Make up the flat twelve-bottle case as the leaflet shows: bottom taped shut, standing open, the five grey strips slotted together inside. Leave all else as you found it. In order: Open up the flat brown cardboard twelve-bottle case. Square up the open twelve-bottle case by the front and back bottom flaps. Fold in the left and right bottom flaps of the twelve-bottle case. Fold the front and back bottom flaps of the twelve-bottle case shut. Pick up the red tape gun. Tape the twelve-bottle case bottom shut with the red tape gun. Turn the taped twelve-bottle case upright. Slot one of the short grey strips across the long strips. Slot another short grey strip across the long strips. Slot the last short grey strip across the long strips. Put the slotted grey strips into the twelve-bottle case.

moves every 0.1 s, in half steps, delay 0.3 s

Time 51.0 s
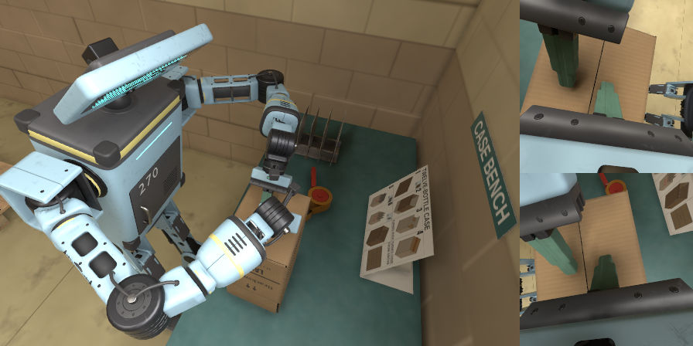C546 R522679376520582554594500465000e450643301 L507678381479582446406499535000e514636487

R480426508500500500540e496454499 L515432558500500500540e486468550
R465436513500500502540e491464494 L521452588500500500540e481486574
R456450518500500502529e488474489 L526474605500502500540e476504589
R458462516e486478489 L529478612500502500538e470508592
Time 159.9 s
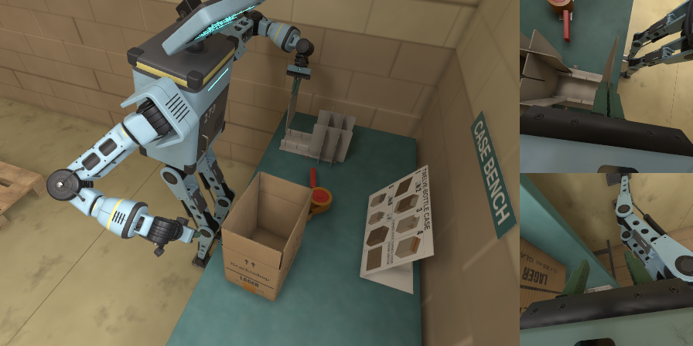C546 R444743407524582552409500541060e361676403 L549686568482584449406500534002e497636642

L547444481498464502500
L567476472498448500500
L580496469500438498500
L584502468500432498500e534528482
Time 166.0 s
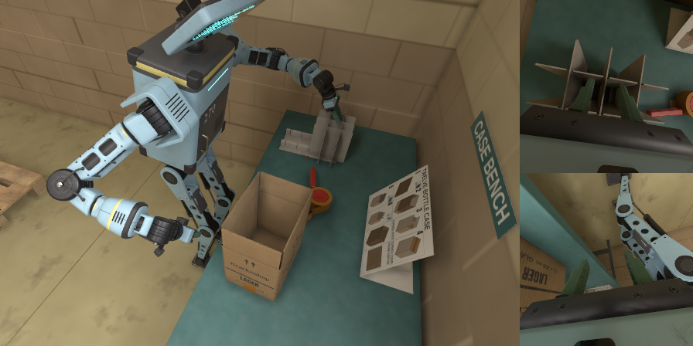C546 R444743407524582552409500541060e361676403 L606709549549585480460502408055e525668615

L491502486511570508500
L489502486513570507500
L488502487513572507500
L490502490511572506500
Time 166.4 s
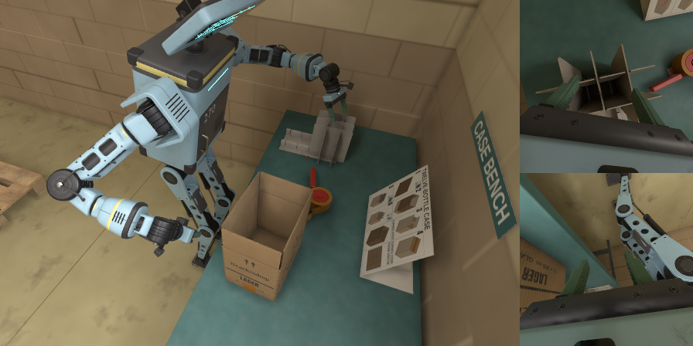C546 R444743407524582552409500541060e361676403 L605707547534588468426505433088e527666615

L490502490511570506500
L490502490513570507500
L491500492513568507500
L493500495509556506500
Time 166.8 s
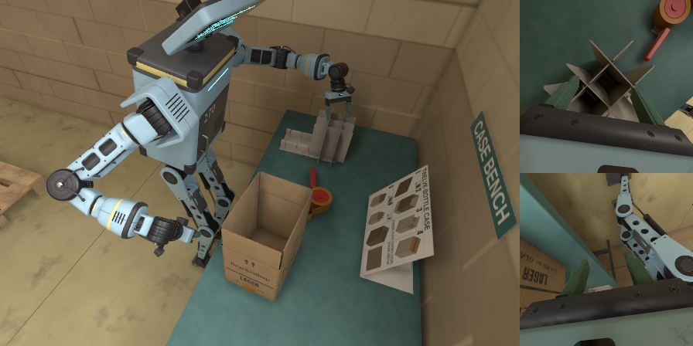C546 R444743407524582552409500541060e361676403 L602708544508593464401505489088e533665606

L495500497507540504500
L496500499504520501500
hold
hold
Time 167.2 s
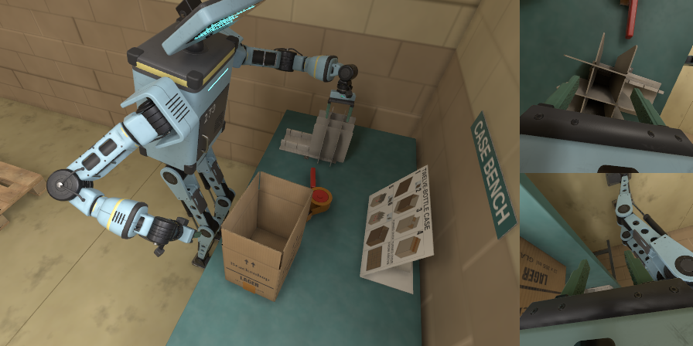C546 R444743407524582552409500541060e361676403 L600708542492595471404500528088e538664598

L502500500500500500500
hold
L500500500
L498506500500500500497
L498534500
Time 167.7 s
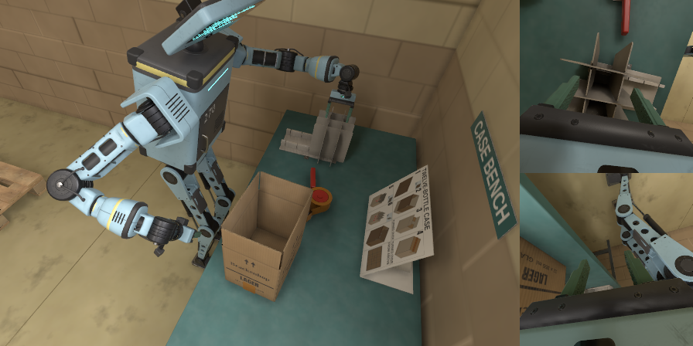C546 R444743407524582552409500541060e361676403 L600708542490596472406500533088e539663596

L498562500
L500564500
L500550500
L500528500
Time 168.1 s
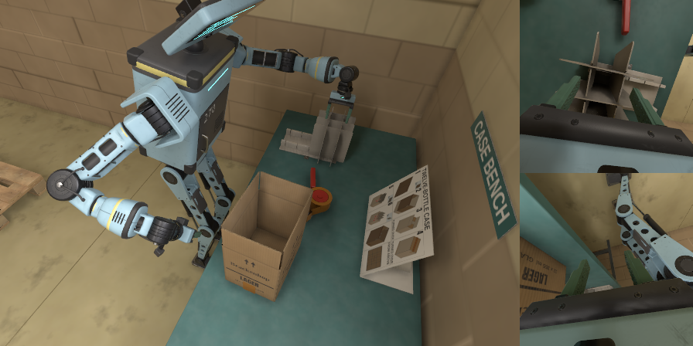C546 R444743407524582552409500541060e361676403 L600711542490596472406500534085e539665596

Le502496502
hold
hold
hold
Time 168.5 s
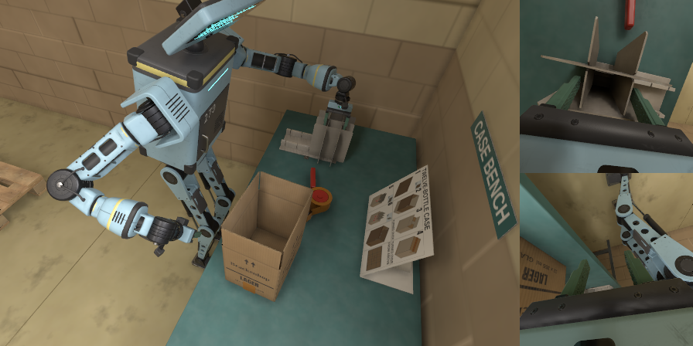C546 R444743407524582552409500541060e361676403 L600722542490595472406500534085e538669595

L500500500500500500460
L500500500500500500460
L500500500500500500460
L500500500500500500460
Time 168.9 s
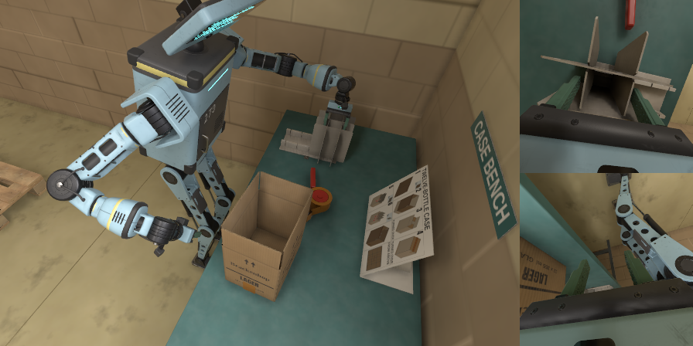C546 R444743407524582552409500541060e361676403 L600722542490596472406500534083e538668595

L500500500500500500460
L500500500500500500460
L500500500500500500460
hold
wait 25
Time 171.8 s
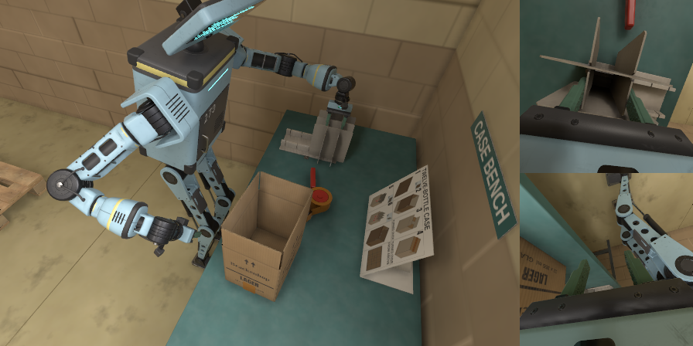C546 R444743407524582552409500541060e361676403 L600722542490596472406500534062e538668596

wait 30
L500488500
L500474500
L498450500
L492432500502500498500
L474418507
L454404515
L445404522
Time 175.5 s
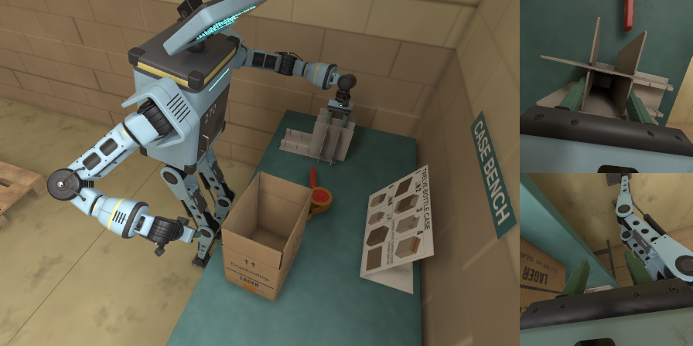C546 R444743407524582552409500541060e361676403 L600717542490595471406500534062e538667596

L443410521
L444408517
L443404509e488462532
L445402491
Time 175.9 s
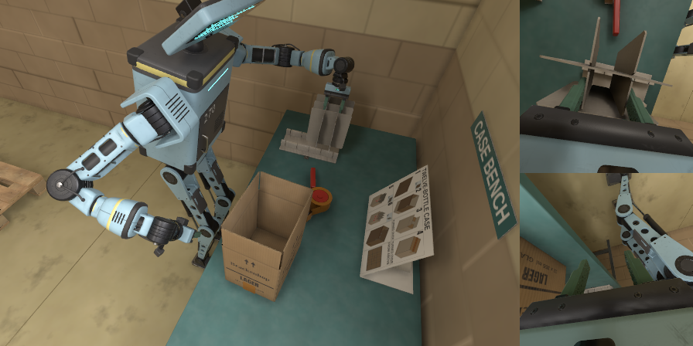C546 R444743407524582552409500541060e361676403 L591698545491596472406501534062e535660605

L451404472e509460498
L457410449500502500500e520450480
L465414432e527442465
L469418420500502500500e530438453
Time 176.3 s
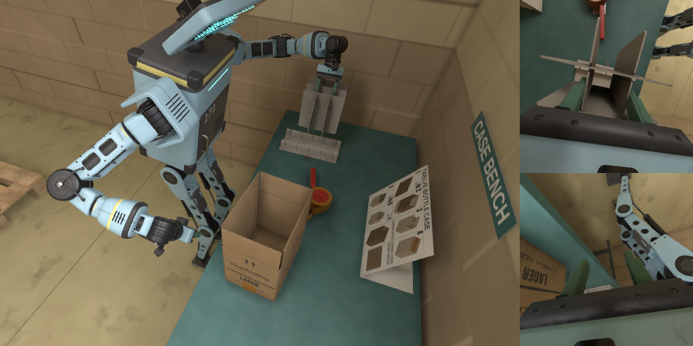C546 R444743407524582552409500541060e361676403 L579676546491596472406501534062e533653612

L472420417500504500500e529432447
L472420417e526432442
L472422417498502500500e520432439
L470426415e515434434
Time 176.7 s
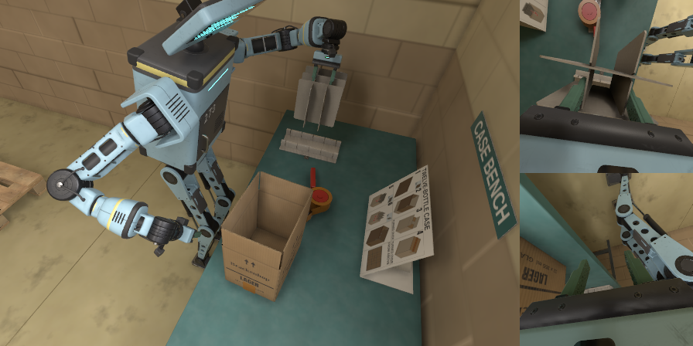C546 R444743407524582552409500541060e361676403 L570657533490596473406500535062e538641605

L466434412500502498500e513444425
L462450405500502498500e512458419
L457468400498504500500e510468418
L453486399e508478420
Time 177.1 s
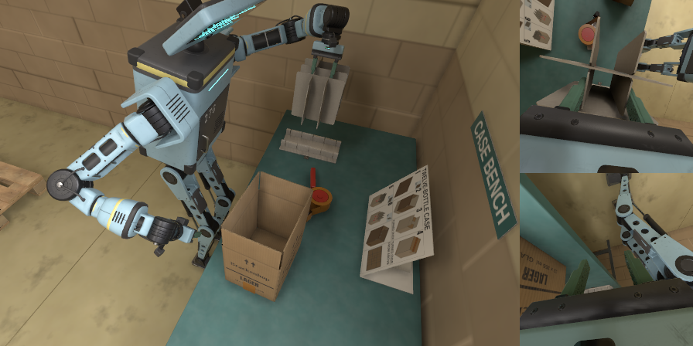C546 R444743407524582552409500541060e361676403 L564640514489596472407500537062e543626591

L452494401500502500500e504482419
L452498401500502498500e498482416
L451500399500504498500e492484415
L451500399e487484412
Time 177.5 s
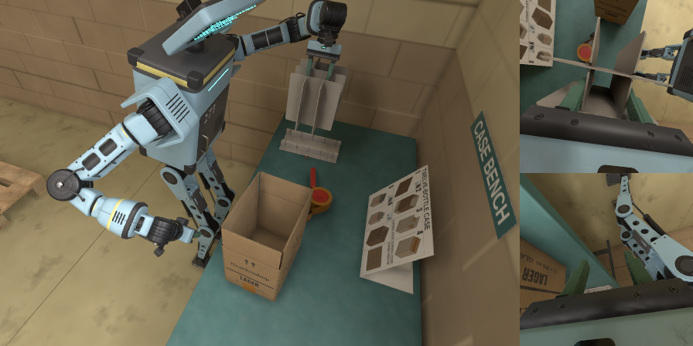C546 R444743407524582552409500541060e361676403 L554633492489596473408500539062e546618573

L450502400498502500500e483486411
L451502399498504500500e475486409
L450500400
L450500400500502498500
